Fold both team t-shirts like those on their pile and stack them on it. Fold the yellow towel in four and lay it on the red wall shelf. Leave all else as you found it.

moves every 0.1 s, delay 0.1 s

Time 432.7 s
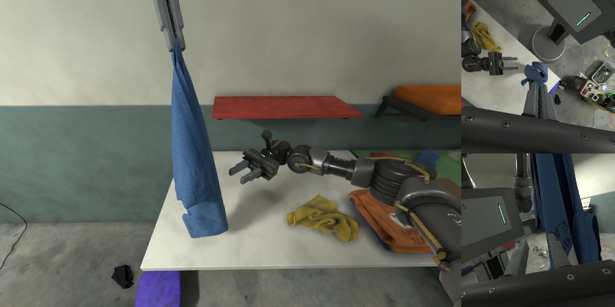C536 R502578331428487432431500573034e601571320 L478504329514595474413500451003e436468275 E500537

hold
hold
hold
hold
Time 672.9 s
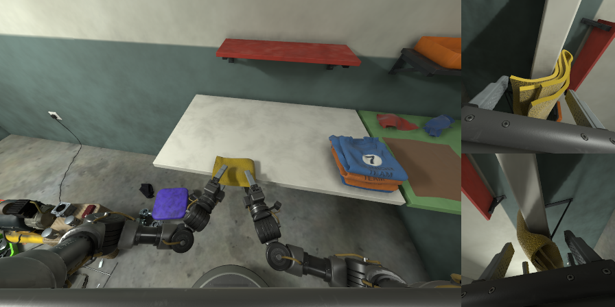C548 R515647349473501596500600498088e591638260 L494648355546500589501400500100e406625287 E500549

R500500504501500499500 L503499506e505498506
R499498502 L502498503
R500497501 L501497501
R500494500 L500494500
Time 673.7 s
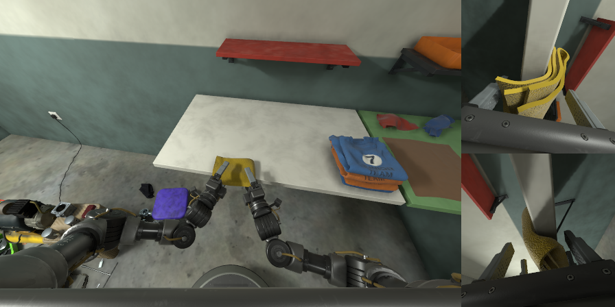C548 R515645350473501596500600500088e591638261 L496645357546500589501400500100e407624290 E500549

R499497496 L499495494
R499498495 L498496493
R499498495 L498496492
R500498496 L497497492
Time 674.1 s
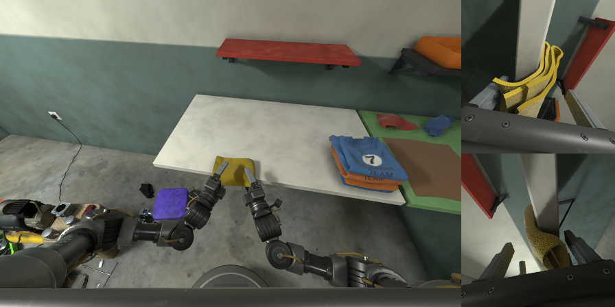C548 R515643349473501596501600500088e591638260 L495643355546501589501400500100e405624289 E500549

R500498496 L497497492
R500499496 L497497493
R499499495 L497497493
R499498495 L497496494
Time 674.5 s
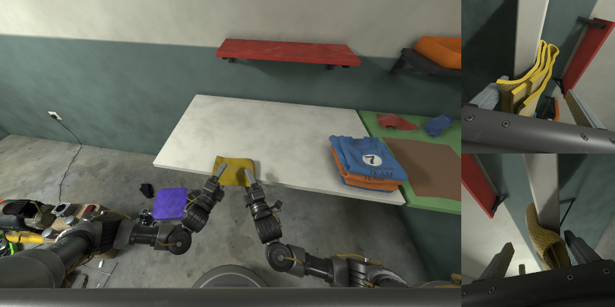C548 R515643348473501596500600500088e591638259 L494642352546501589501400500100e403624288 E500549

R498497495 L497495494
R499495496 L497494495
R499494496 L497494495e498498501
R500494497 L498494497
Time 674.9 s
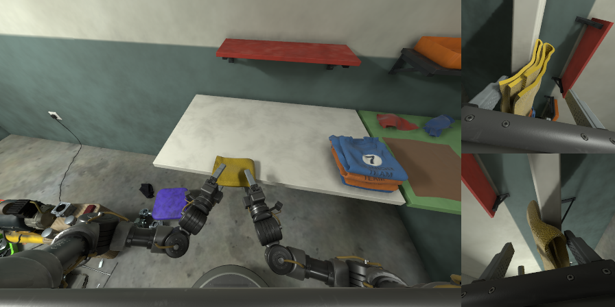C548 R515641346473501596500600500088e591638258 L492640350546500589501400500100e402624287 E500549

R499495497 L500495499
hold
hold
hold
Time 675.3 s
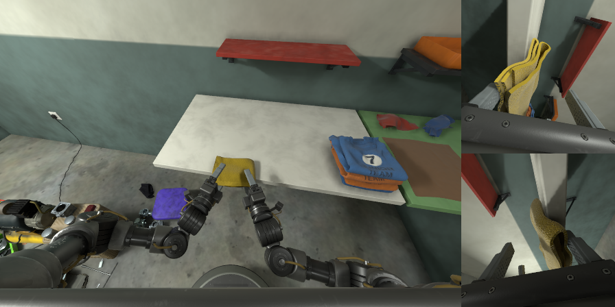C548 R514640345473501596500600500088e591638258 L492638350546500589501400500100e401623287 E500549

hold
hold
R500500501500500500495 L500500499500500500494
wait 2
R500499500500500500505
R500499500500500500490 L500499500500500500489
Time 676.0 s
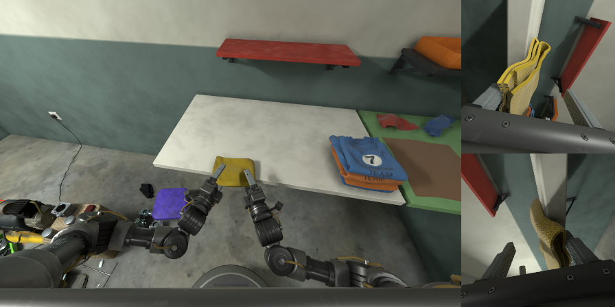C548 R514640345473501596500600500083e591638258 L492638349546500589501400500094e401623287 E500549

R501499500500500500490
R501500500
hold
hold
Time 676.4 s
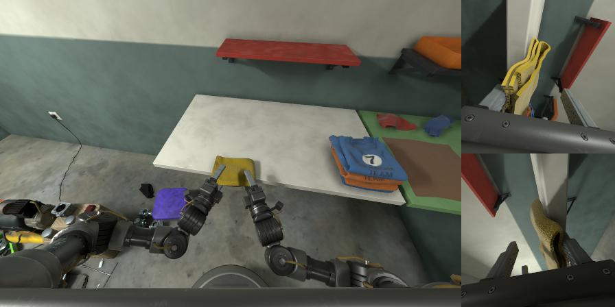C548 R515640345473501596500600500072e591638258 L492638349546500589501400500083e401623287 E500549

R499500500500500500491 L499500500500500500489
hold
R499499500
hold
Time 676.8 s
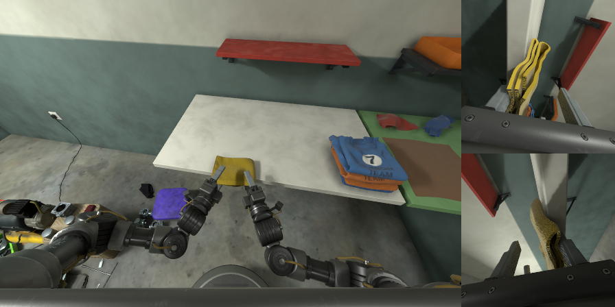C548 R514640345473501596500600500063e591638258 L492638349546500589501400500072e401623287 E500549

R500499501500500500492 L500500501500500500488
R501500503 L500500502
R501500504500500500492 L500501503500500500489
R501500504 L500502503
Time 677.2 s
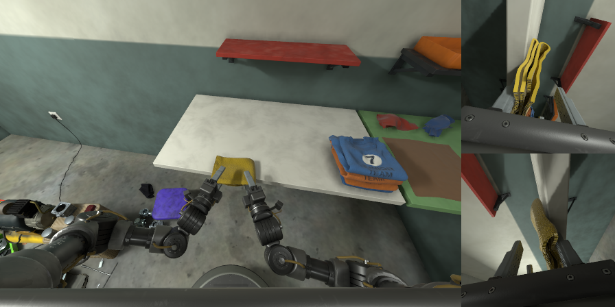C548 R515640346473501596500600500049e591638258 L492638350546500589500400500053e401623288 E500549

R500500503500500500497 L500502503500500500496
R500500502 L500502503
hold
hold
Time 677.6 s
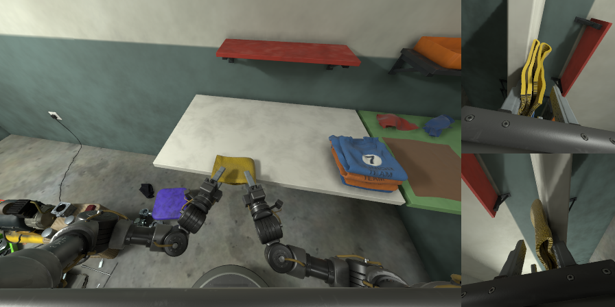C548 R515640347473501596500600499044e591638259 L492639351546500589500400500044e401623288 E500549

hold
R500504502501500500489e501499504 L501505501500500500489
R501507502501500500478 L501509501500500500478
R501509501 L500510500
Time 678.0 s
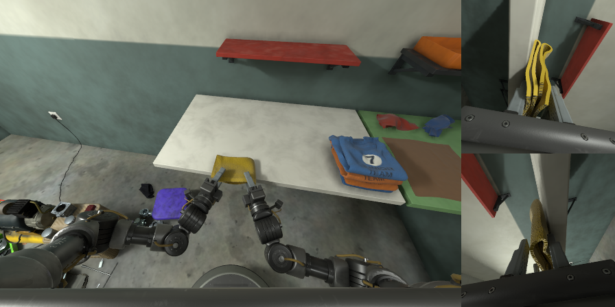C548 R515640347473500596501600500026e591638260 L492640351546500589501400500027e401623288 E500549

R501508501500500501490 L499508500500500500490
R501508502 L500507500
R500505502499500500497 L501505500
hold
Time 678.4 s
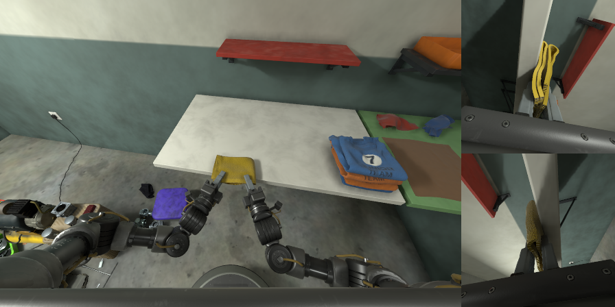C548 R515643347473499596499600501012e591638260 L492643351546500589500400500014e402624287 E500549

L500502501
R500503502500500500496
L500501501500500500493
R500502502499500500495 L500500500500500500493
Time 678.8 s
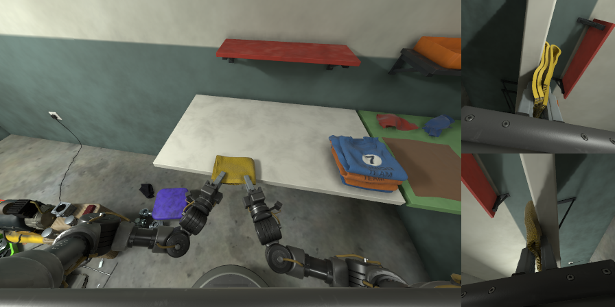C548 R515643347473499596500600501010e591638260 L492643351546500589500400500014e403624287 E500549

R500502502499500500495 L500500501500500500494
R500502502499500500495 L500500501500500500495
L500500501500500500495
L500501500500500500495
R500499502500500499500 L500498501
R501495503 L501494502
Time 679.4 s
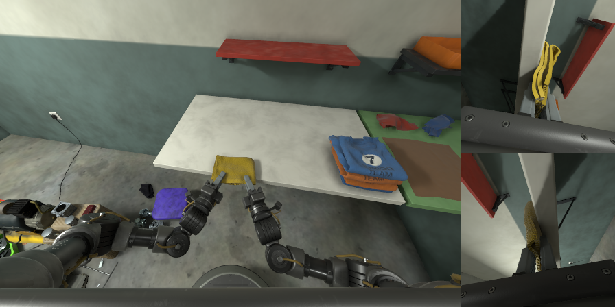C548 R515643347473500596500600500009e591638260 L492643351546500589500400500010e403624287 E500549

R501489504501500500500 L501488502501500499500
R501481505502500500500 L500482502502500499500
R501475506 L500477503e498493508
R501476506503500500500 L500478504e498492509
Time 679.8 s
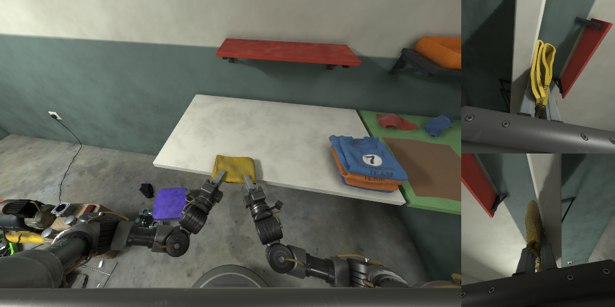C548 R515640347473500596500600500009e592638260 L492639351546499589500400499010e402624287 E500549

R501477503 L501477505501499500500e499493509
R501473503501499500500 L501475506502498500500e501495508
R501468506501498500500 L501471508e503494510
R501467511501497500500 L502468511501498500500e503493512
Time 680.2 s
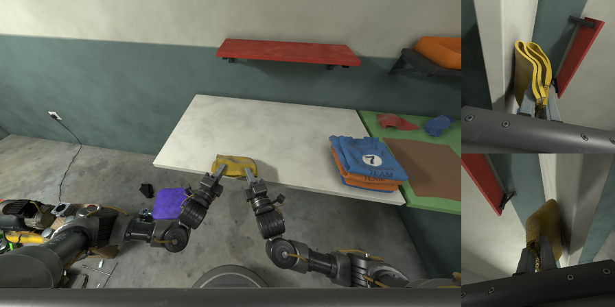C548 R515631349472498596500600503009e593637263 L493630353545498589500400497010e402621291 E500549

R501467514501497500500 L502466514501497500500e504491514
R502467514501498500500 L502466515e506490515
R503466515501498500500 L502466514501498499500e505489515
R503466517501498500500 L503467513501498500500e506489514
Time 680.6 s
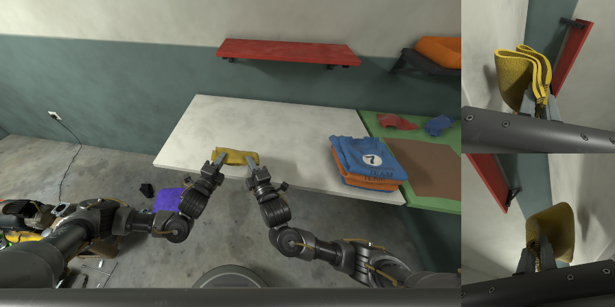C548 R516618354469497595500600504009e595633270 L493618358542497591500400496010e403617296 E500549

R502466519501498500500 L502467513501498500500e507489514
R501466519501498500500 L501468513501498500500e506488514
R501466518500498500500 L500467514501498500500e505486516
R502467516500498499500 L501466515501498500500
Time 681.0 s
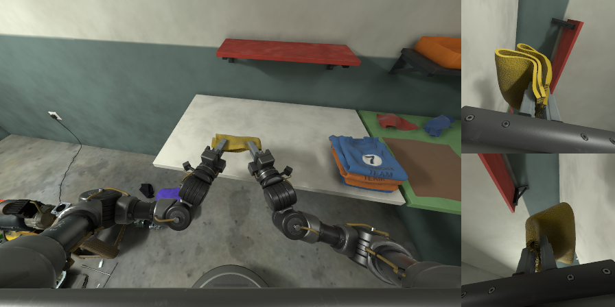C548 R517605361467496594500600505009e597628279 L494605363540496592500400496010e405613302 E500549

R503470514 L502468514
R503477511501499500500 L502475511
R502485507 L501485506
R501493503 L500493502
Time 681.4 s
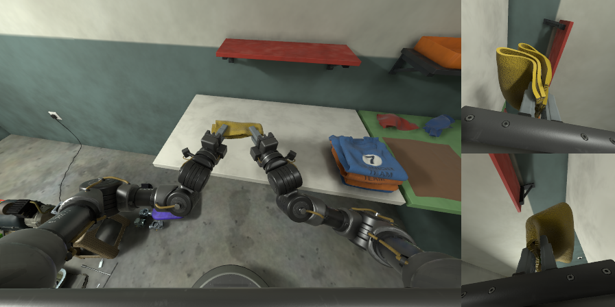C548 R517593366465496594501600505009e599622288 L495593369538495592500400495010e407607307 E500549

L500498500
hold
hold
hold
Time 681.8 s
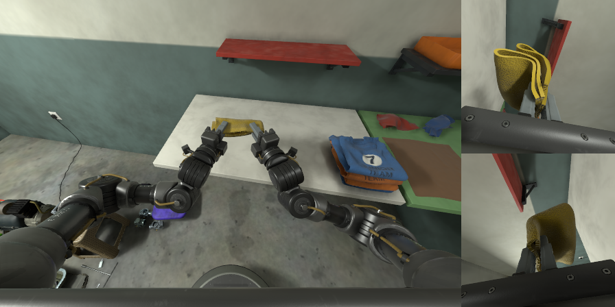C548 R518592367464495593500600505009e600621289 L495592369538495592500400495010e407606308 E500549

hold
hold
hold
hold
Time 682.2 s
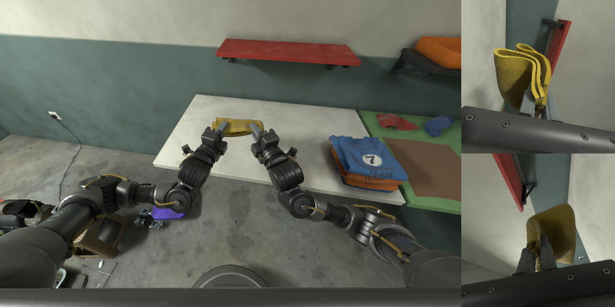C548 R518592367465495593500600505009e600621289 L495592369538495592500400495010e407607308 E500549

hold
hold
hold
hold
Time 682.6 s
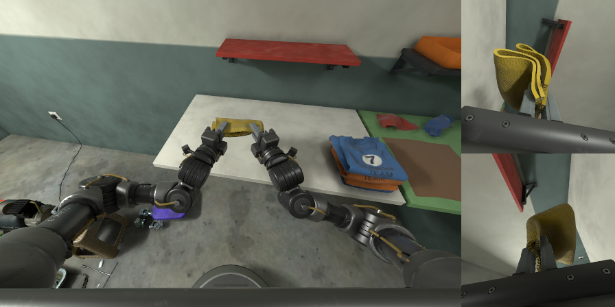C548 R518592367465495593500600505009e600621289 L495592369538495592500400495010e407607308 E500549

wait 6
R500498500e503495503 L500498500
R500494500e503491503 L500494500e502494501
R501488500e502487501 L500488500e502489501
R500483499e501483499 L500483499e502483500
